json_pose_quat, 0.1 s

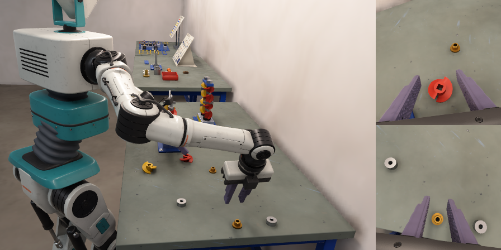R 190 -618 80, 27 34 -90, 77 -64 0, 35. L 393 -272 64, 32 -63 -71, -89 -45 0, 72. Base. Camera -541 -990 629, 74 57 -37, 62 -78 5
{"right": {"position": [0.190, -0.618, 0.080], "rotation": [0.097, -0.882, -0.416, -0.201], "gripper": 0.035}, "left": {"position": [0.393, -0.272, 0.064], "rotation": [0.201, 0.785, -0.486, 0.326], "gripper": 0.072}, "base": [0.000, 0.000, 0.000]}

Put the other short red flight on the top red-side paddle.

{"right": {"position": [0.179, -0.641, 0.060], "rotation": [0.094, -0.882, -0.418, -0.196]}, "left": {"position": [0.394, -0.271, 0.064], "rotation": [0.201, 0.785, -0.486, 0.327]}}
